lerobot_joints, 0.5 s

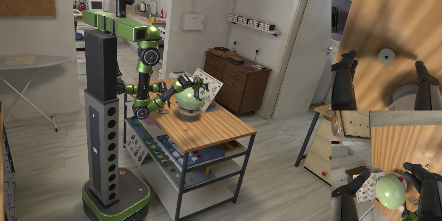R joints 26 -11 141 25 -55 155, 500 -361 327, 61 -12 -78, -78 0 -62, 72, tips 0 -45 145, 12 44 147, -12 44 147. L joints -31 5 90 -29 -67 -131, 503 19 36, 0 0 -100, 98 22 0, 126, tips 0 75 146, 12 -74 147, -12 -74 147. Torso joints 717. Base. Camera -932 -1410 1093, 63 62 -47, 73 -68 9
{"right_j1.pos": 26.5, "right_j2.pos": -10.7, "right_j3.pos": 141.3, "right_j4.pos": 25.2, "right_j5.pos": -55.5, "right_j6.pos": 155.2, "right_grip.pos": 57, "right_thumb_x.pos": 0.0, "right_thumb_y.pos": -45.3, "right_thumb_z.pos": 145.2, "right_index_x.pos": 11.5, "right_index_y.pos": 44.2, "right_index_z.pos": 146.6, "right_middle_x.pos": -11.5, "right_middle_y.pos": 44.0, "right_middle_z.pos": 146.8, "left_j1.pos": -31.4, "left_j2.pos": 4.9, "left_j3.pos": 90.0, "left_j4.pos": -29.0, "left_j5.pos": -66.7, "left_j6.pos": -130.8, "left_grip.pos": 100, "left_thumb_x.pos": 0.0, "left_thumb_y.pos": 74.9, "left_thumb_z.pos": 145.8, "left_index_x.pos": 11.5, "left_index_y.pos": -73.8, "left_index_z.pos": 146.9, "left_middle_x.pos": -11.5, "left_middle_y.pos": -73.6, "left_middle_z.pos": 147.0, "t1.pos": 717.0, "forward.pos": 0.0, "left.pos": 0.0, "turn_left.pos": 0.0}

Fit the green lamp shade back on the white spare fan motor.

{"right_j1.pos": 26.5, "right_j2.pos": -10.7, "right_j3.pos": 141.3, "right_j4.pos": 25.2, "right_j5.pos": -55.5, "right_j6.pos": 155.2, "right_grip.pos": 58, "right_thumb_x.pos": 0.0, "right_thumb_y.pos": -44.9, "right_thumb_z.pos": 145.3, "right_index_x.pos": 11.5, "right_index_y.pos": 44.2, "right_index_z.pos": 146.5, "right_middle_x.pos": -11.5, "right_middle_y.pos": 43.6, "right_middle_z.pos": 146.2, "left_j1.pos": -31.5, "left_j2.pos": 4.9, "left_j3.pos": 89.5, "left_j4.pos": -29.1, "left_j5.pos": -66.2, "left_j6.pos": -130.4, "left_grip.pos": 86, "left_thumb_x.pos": 0.0, "left_thumb_y.pos": 62.9, "left_thumb_z.pos": 145.9, "left_index_x.pos": 11.5, "left_index_y.pos": -61.8, "left_index_z.pos": 146.9, "left_middle_x.pos": -11.5, "left_middle_y.pos": -61.6, "left_middle_z.pos": 147.0, "t1.pos": 717.0, "forward.pos": 0.0, "left.pos": -0.2, "turn_left.pos": 0.0}
